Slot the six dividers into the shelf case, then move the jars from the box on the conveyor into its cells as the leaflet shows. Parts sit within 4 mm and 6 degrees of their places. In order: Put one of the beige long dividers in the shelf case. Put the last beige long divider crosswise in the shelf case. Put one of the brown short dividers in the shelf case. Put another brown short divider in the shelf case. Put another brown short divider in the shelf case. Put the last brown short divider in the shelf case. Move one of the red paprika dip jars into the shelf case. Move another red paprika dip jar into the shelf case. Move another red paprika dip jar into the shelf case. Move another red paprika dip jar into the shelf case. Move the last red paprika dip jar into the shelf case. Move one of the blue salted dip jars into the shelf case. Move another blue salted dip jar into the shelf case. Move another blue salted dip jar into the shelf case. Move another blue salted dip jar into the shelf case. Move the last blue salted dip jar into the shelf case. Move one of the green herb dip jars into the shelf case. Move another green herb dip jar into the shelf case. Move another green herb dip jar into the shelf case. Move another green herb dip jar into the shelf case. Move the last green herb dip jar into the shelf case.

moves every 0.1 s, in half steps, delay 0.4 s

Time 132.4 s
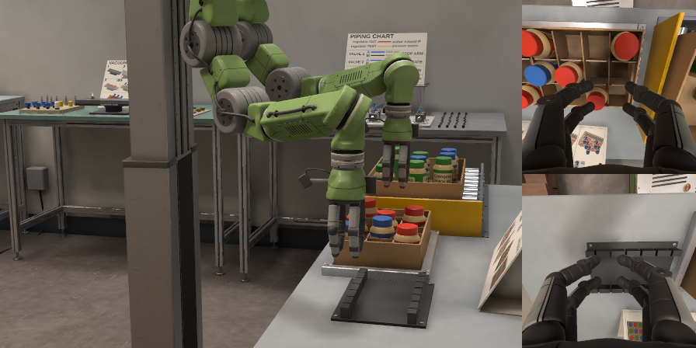C511 R539604606500600500526500597024t519480646i518520646m482520646r482480647e489546665 L581594719499600500527501596045t519530646i518470646m482470647r482530646e518542760

L539484609
L539484609
L539486609
L537486608502500498500
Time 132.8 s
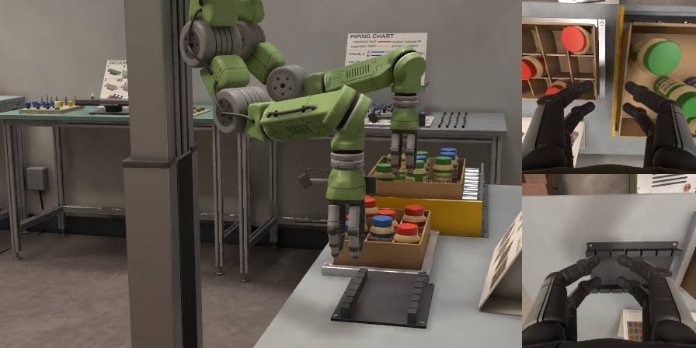C511 R539604606500600500526500597024t519480646i518520646m482520646r482480647e489546665 L589591742499600500527501596045t519530646i518470646m482470647r482530646e517541767

L537484606
L537486604
L533490592
L525498574
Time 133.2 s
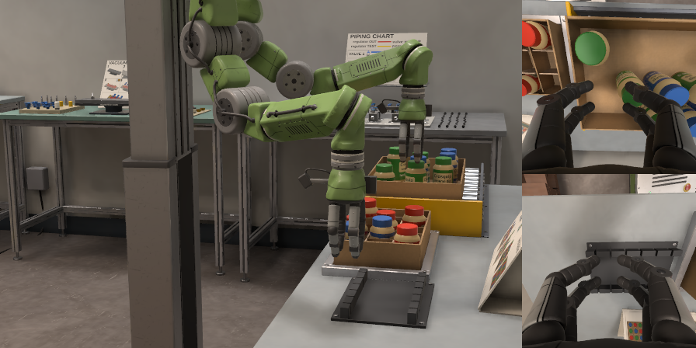C511 R539604606500600500526500597024t519480646i518520646m482520646r482480647e489546665 L597588762499600500527501596045t519530646i518470646m482470647r482530646e522538772

L513506546500500498500
L504510520
L500506506
hold
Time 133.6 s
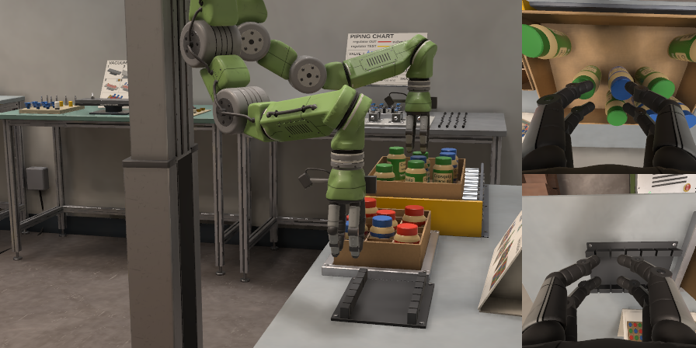C511 R539604606500600499526500597024t519480646i518520646m482520646r482480647e489546665 L605585784500600500527500596045t519530646i518470646m482470647r482530646e529535778

hold
hold
L498516500t500498500i500502500m500503500r500498500
L496532498t500495500i500504500m500505500r500496500
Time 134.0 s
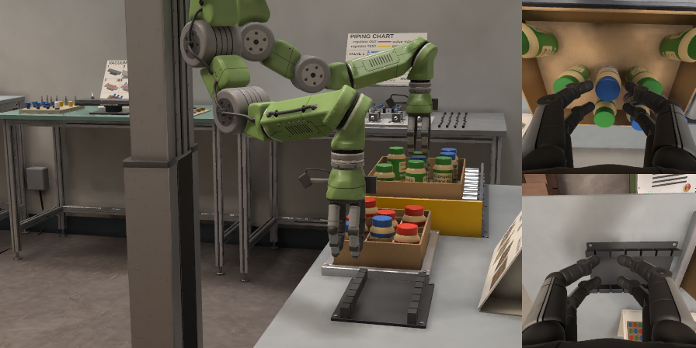C511 R539604606500600499526501597024t519480646i518520646m482520646r482480647e489546665 L607587790500600499527501596045t519530646i518470646m482470647r482530646e531535780

L496534498i500504500m500505500
L498528500500500500500t500495500i500504500m500505500r500496500
L498516502t500495500i500504500m500505500r500496500
Lt500495500i500504500m500505500r500496500
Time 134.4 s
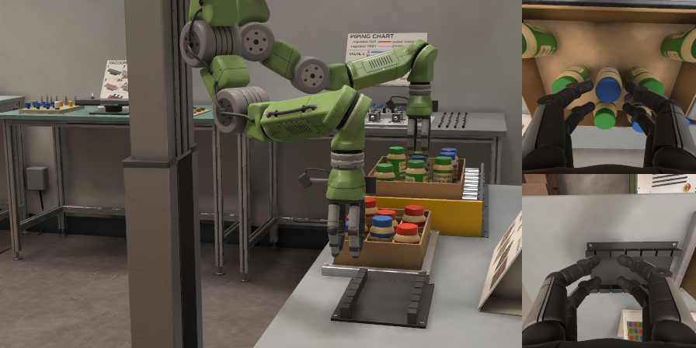C511 R539604606500600499526501597024t519480646i518520646m482520646r482480647e489546665 L607590790500600500527500596043t519529646i518470646m482471647r482529646e531536780

L498500500t500495500i500504500m500505500r500496500
Lt500501500i500504501m500501500r500496501
Lt500501500i500504501r500496501
Lt500494498i500506498m500508497r500495498
